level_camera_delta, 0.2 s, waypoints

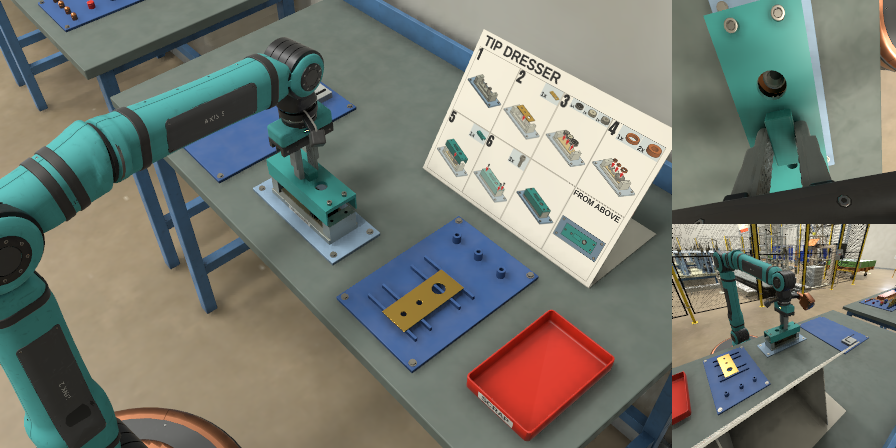R -120 906 1013, 0 100 0, -79 0 -61, 22. Camera 1018, -5 72 69, 100 7 0

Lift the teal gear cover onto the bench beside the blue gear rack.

R490473536500500500488
